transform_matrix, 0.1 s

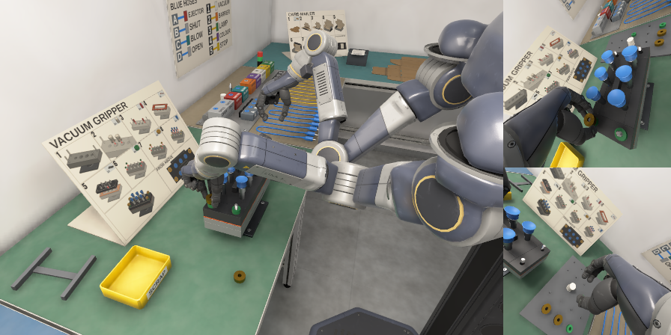R 490 -248 993, 1 0 -100, 98 21 1, 32, tips 15 23 124, 24 70 125, 7 70 126, -10 40 66, -21 39 60. L 516 94 935, 0 0 -100, -78 63 0, 21, tips 15 -26 125, 24 -62 126, 6 -63 126, -10 -41 66, -21 -39 60. Base. Camera 210 572 1411, 32 -75 -57, -92 -40 0
right matrix: -0.205 0.979 0.005 0.490 0.979 0.205 0.001 -0.248 0.000 0.005 -1.000 0.993; gripper: 0.032; thumb: 0.015 0.023 0.124; index: 0.024 0.070 0.125; middle: 0.007 0.070 0.126; ring: -0.010 0.040 0.066; little: -0.021 0.039 0.060
left matrix: -0.628 -0.778 0.002 0.516 -0.778 0.628 0.002 0.094 -0.002 -0.001 -1.000 0.935; gripper: 0.021; thumb: 0.015 -0.026 0.125; index: 0.024 -0.062 0.126; middle: 0.006 -0.063 0.126; ring: -0.010 -0.041 0.066; little: -0.021 -0.039 0.060
base: 0.000 0.000 0.000

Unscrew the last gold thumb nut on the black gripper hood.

right matrix: -0.205 0.979 0.005 0.490 0.979 0.206 0.000 -0.248 -0.001 0.005 -1.000 0.993; thumb: 0.015 0.024 0.124; middle: 0.007 0.071 0.126; ring: -0.010 0.040 0.065
left matrix: -0.316 -0.949 -0.007 0.515 -0.949 0.316 -0.002 0.094 0.004 0.006 -1.000 0.935; gripper: 0.004; thumb: 0.017 -0.046 0.119; index: 0.023 -0.054 0.123; middle: 0.005 -0.056 0.122; ring: -0.010 -0.041 0.063; little: -0.021 -0.039 0.058
